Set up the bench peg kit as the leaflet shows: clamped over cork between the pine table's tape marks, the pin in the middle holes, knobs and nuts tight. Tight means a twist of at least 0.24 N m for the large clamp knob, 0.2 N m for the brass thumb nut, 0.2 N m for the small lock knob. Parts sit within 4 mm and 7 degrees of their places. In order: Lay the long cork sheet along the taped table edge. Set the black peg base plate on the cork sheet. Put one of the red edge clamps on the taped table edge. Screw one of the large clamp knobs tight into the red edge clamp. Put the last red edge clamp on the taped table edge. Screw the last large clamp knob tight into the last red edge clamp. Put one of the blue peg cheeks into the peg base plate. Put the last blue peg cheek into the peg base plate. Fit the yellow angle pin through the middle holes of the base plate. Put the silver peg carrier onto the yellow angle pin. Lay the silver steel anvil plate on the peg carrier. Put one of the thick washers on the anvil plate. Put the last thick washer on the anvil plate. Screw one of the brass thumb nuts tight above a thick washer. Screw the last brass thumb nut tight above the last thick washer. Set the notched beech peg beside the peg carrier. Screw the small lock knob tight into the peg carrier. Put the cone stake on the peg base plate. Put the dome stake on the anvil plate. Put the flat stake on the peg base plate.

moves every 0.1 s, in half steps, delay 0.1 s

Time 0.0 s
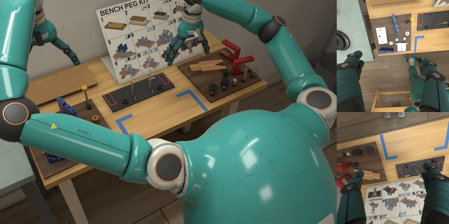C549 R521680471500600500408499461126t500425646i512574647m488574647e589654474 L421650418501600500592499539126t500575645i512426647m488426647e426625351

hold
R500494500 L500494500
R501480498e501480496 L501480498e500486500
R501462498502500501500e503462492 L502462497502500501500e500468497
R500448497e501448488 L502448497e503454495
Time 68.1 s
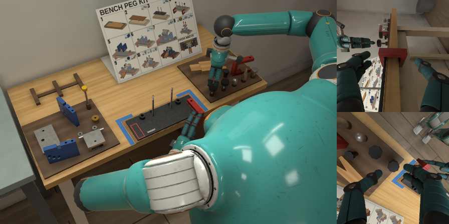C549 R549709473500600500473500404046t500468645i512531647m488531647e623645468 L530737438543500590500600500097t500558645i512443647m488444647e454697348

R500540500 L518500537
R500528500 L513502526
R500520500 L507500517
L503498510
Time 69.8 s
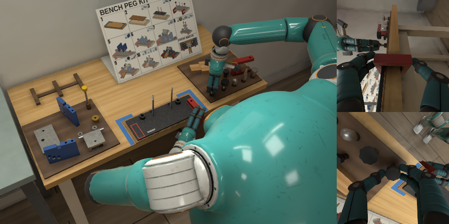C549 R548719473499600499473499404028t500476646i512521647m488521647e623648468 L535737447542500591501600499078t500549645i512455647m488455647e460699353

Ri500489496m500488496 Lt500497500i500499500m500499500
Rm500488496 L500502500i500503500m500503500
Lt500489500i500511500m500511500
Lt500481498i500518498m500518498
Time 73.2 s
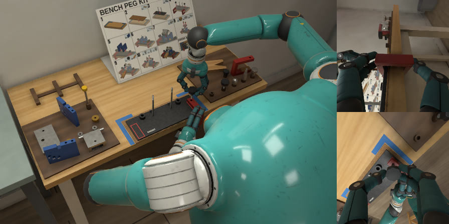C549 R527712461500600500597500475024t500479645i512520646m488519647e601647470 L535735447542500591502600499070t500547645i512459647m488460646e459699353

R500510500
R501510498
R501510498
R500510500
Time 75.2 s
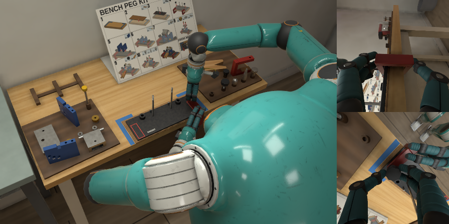C549 R527717461500600500471501404025t500478645i512520646m488520647e602654469 L535735447542500591502600499070t500547645i512459646m488460647e459699353

R501500498502606501500e503508500
R501500498502606501500
R501500498502604501500
R500498497500606503500
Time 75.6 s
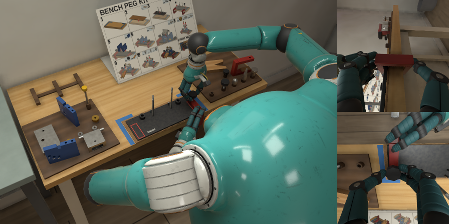C549 R528717461500600501417501445025t500478645i512520646m488520647e602657468 L535735447542500591502600499070t500547645i512459647m488460647e459699353

R501500498499606502500
R501500498500606500500
R500500497500606500500
R498500496502606501500
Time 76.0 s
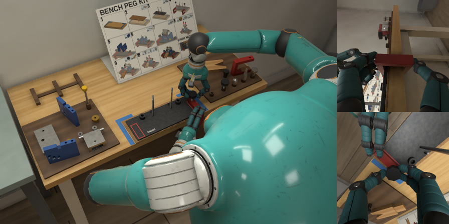C549 R528717461500600500402500521025t500478645i512520646m488520647e602661467 L535735447542500591501600499070t500547645i512459647m488460647e459699353

R500500497502604501500e501514496
R500500497502606501500
R500500497502606501500
R498500499502606501500
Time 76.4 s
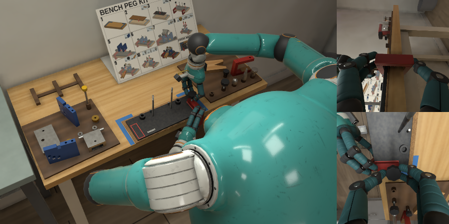C549 R527717460500600501456500590025t500478645i512520646m488520647e602665466 L535735447542500591501600499070t500547645i512459647m488460647e459699353

R498500499502604501500t500512496i500491497m500489497
R498500499502604501500t500510497i500492498m500491497e497514493
R498500499502604501500t500509497i500493498e499496502
R499500502502606501500
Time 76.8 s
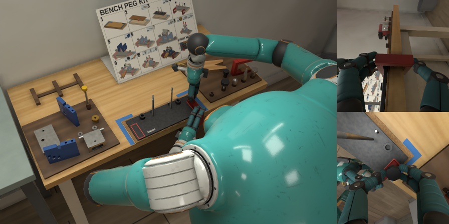C549 R527717460500600501532499595025t500478645i512520647m488520647e601669464 L535735447542500591502600499070t500547645i512459647m488460647e459699353

R499500502502606501500
R498498499502600501500e497518490
R500498500500560500500
R500500500500522500500
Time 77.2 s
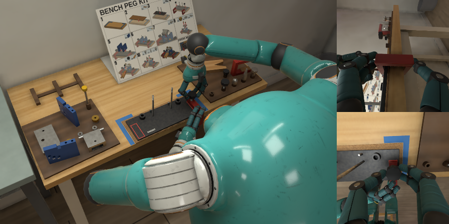C549 R527717460500600501587500548025t500478645i512521647m488520647e601672463 L535735447542500591502600499070t500547645i512459647m488460647e459699353

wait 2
Rt500507498i500494498m500493498
Rt500502499i500498499m500498499
Rt500499500i500501500m500501500
Rt500498500i500502500m500502500
Rt500497500i500503500m500503500
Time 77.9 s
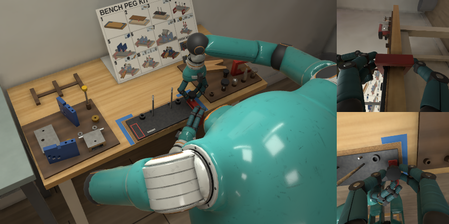C549 R527717461500600500589500545026t500477645i512521647m488521647e600672462 L535735447542500591502600499070t500547645i512459647m488460647e459699353

Rt500496500i500504500m500504500
Rt500493500i500508500m500508500
Rt500495500i500506500
hold
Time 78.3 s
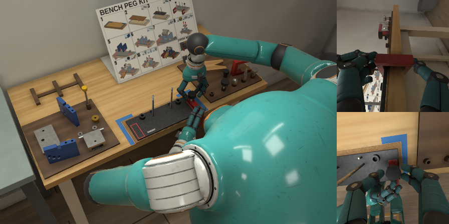C549 R527717461500600501589499545039t500471645i512527647m488527647e600672462 L535735447542500591502600499070t500547645i512459647m488460647e459699353

hold
R500500500500492500500
R501500498500454500500
R501500498500416500500
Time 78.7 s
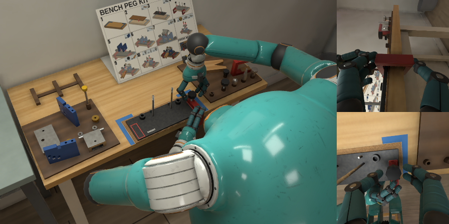C549 R527717460500600501586499551043t500470645i512530647m488530647e600672463 L535735447542500591502600499070t500547645i512459647m488460647e459699353

R501500498498398499500
R501500498498392499500
R503500500498392499500
R501498498498392499500e504472512
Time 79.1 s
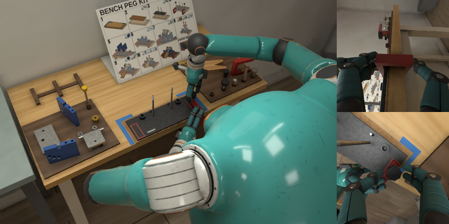C549 R527717460500600501536499593043t500470645i512530647m488530647e601668464 L535735447542500591502600499070t500547645i512459647m488460647e459699353

R502500501500392500500
R502500501500392500500
R502498501498392499500
R502498501498394499500
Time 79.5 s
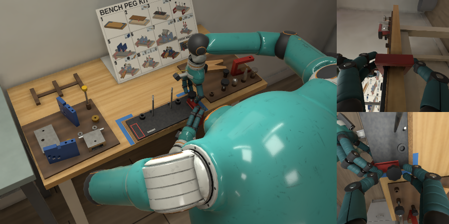C549 R527717460500600501457499590043t500470645i512530647m488530647e602663466 L535735447542500591502600499070t500547645i512459647m488460647e459699353

R502500501498394499500
R500500500498392499500
R502500501500392500500
R502500501500392500500
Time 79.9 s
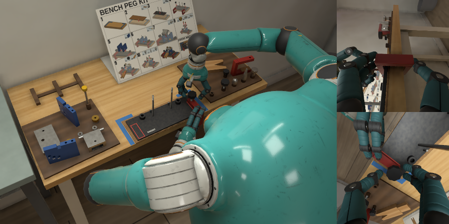C549 R528717460500600500402500520043t500470645i512530647m488530647e602659468 L535735447542500591502600499070t500547645i512459647m488460647e459699353

R499498502498394499500e497478505
R499500502500392497500
R499500502500392500500
R500500500498392499500
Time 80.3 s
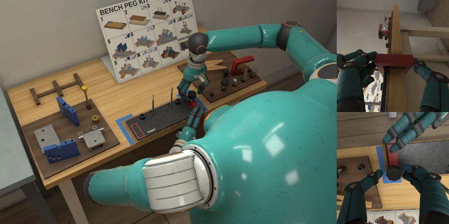C549 R528717461500600501418501443043t500470645i512530647m488530647e602655469 L535735447542500591502600499070t500547645i512459647m488460647e459699353

R499498502498392499500
R499500502500392500500
R497500500500392500500
R498500499500392500500
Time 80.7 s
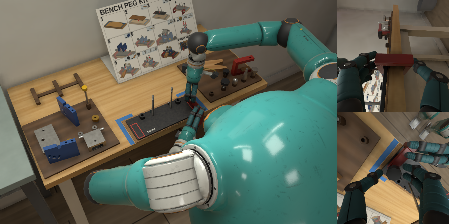C549 R527717461500600500485500401043t500470645i512530647m488530647e602653469 L535735447542500591502600499070t500547645i512459647m488460647e459699353

R498500499500392497500e495482504
R498498499500392497500
R498498499500394500500
R500500497500392500500t500504500i500496500m500495499
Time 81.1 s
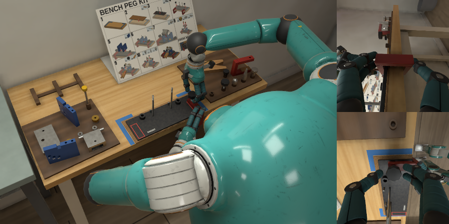C549 R527717461501600501553500415043t500470645i512530647m488530647e601650470 L535735447542500591502600499070t500547645i512459647m488460647e459699353

R500500497498392499500t500505500i500495500m500494499
R500500497498400499500t500505500i500495500
R498500499500438500500t500505500i500495500m500495500
Rt500505500i500495500m500496500
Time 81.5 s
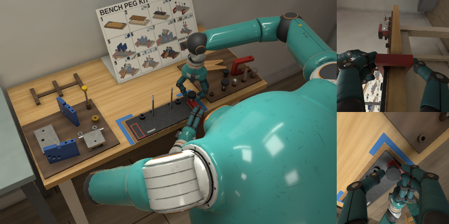C549 R527717461500600500599500484033t500474645i512525647m488525646e600648470 L535735447542500591502600499070t500547645i512459647m488460647e459699353

Rt500505500i500495500m500496500
R500500500500506500500t500505500i500495500m500495500
R502500501500544500500t500501500i500499500m500499500
R502500501500588500500t500506498i500495498m500496499e501502498
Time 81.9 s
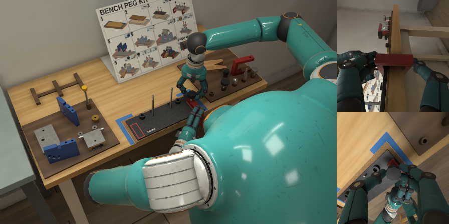C549 R527717461500600501599500486027t500478646i512522647m488522647e600648470 L535735447542500591502600499070t500547645i512459647m488460647e459699353

R500500500502608501500t500511496i500491497m500492497
R500500500502608501500t500515494i500489496m500490496
R503500500500610500500t500514495m500490497
R502498501502610501500t500514495i500489497m500490497
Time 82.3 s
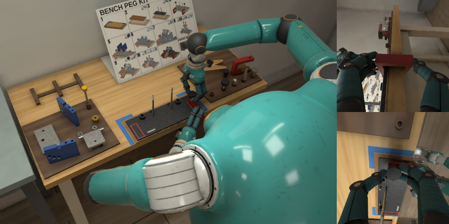C549 R527717461500600501565500424025t500479645i512521646m488521646e601649469 L535735447542500591502600499070t500547645i512459647m488460647e459699353

R502498501502610501500
R503500500502610501500e504508501
R501500498502608501500
R501498498500610503500
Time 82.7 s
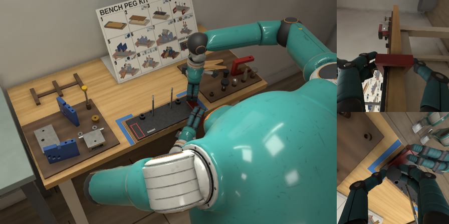C549 R527717461500600501477501403024t500479645i512521646m488520646e601652469 L535735447542500591502600499070t500547645i512459647m488460647e459699353

R501498498500610503500
R503500500500610500500
R501500498500610500500e500510497
R500500497502610501500
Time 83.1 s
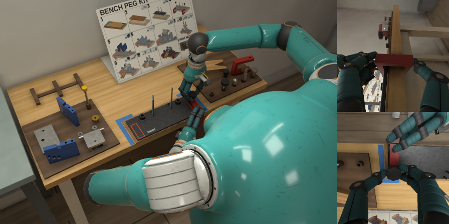C549 R528717461500600500413500451024t500479645i512521647m488520646e602655469 L535735447542500591501600499070t500547645i512459647m488460647e459699353

R501500496502610501500
R501500496502610501500
R500498497502610501500
R500498497499610502500
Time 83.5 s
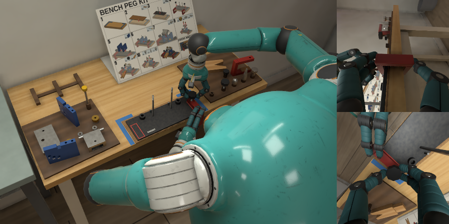C549 R528717460500600501405500531024t500479645i512521647m488521646e602658468 L535735447542500591502600499070t500547645i512459647m488460647e459699353

R498500499500610503500e501512496
R498500499502608501500
R498498499502610501500
R498500499500610500500
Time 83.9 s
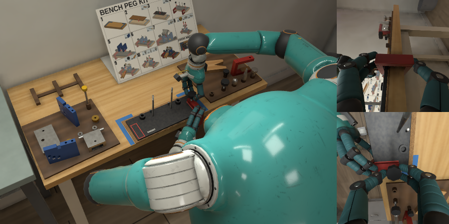C549 R527717460500600501458499591024t500479645i512521647m488521646e602662467 L535735447542500591502600500070t500547645i512459647m488460647e459699353

R498500499500610500500
R498498499502608501500
R497498500502610501500e497518493
R497498500502610501500
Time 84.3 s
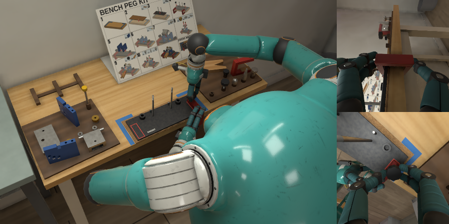C549 R527717460500600500539500592024t500479645i512521647m488521646e602667465 L535735447542500591502600499070t500547645i512459647m488460647e459699353

R497500500502610501500
R499498502502602501500
R500498500500564500500
hold
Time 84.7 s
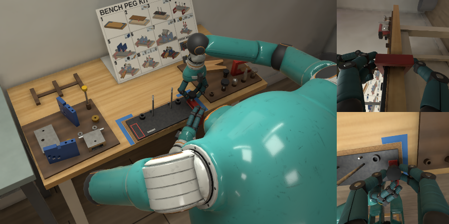C549 R527717461500600500592500540024t500479645i512521647m488521646e601672463 L535735447542500591502600499070t500547645i512459647m488460647e459699353

hold
R500500500500500500500
Rt500510497i500491497m500492498
Rt500503499i500497499m500497499
Rt500499500i500501500m500501500
Rt500498500i500502500m500502500
Rt500497500i500503500m500503500
Rt500496500i500504500m500504500
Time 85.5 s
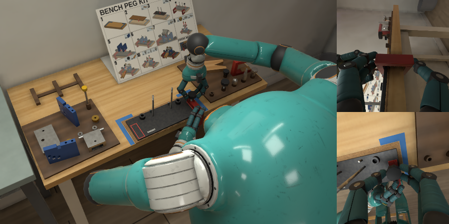C549 R527717461500600500593500536028t500477645i512523647m488522646e600673462 L535735447542500591502600499070t500547645i512459647m488460647e459699353

Rt500492500i500507500m500508500
Rt500494500m500506500
Ri500504500
Rm500501500
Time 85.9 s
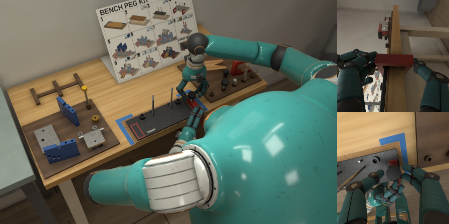C549 R527717461500600500593500536041t500471646i512529647m488529647e600673462 L535735447542500591502600499070t500547645i512459647m488460647e459699353

R501500498500492500500t500499500
R501500498501454498500
R501500498501414498500e504474512
R501500498498396499500
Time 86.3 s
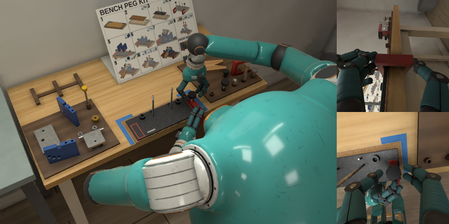C549 R527717460500600500591500543043t500469645i512530647m488530647e600672463 L535735447542500591502600499070t500547645i512459647m488460647e459699353

R501500498498390499500
R502500501498390499500
R501498498498392499500
R503498500498392499500
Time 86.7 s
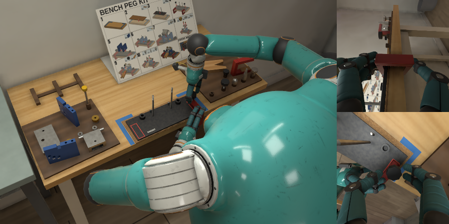C549 R527717460500600501524499597044t500469645i512530647m488530647e601666465 L535735447542500591502600499070t500547645i512459647m488460647e459699353

R502500501498390499500
R502500501498390499500e504474508
R502500501499390502500
R502500501498390499500
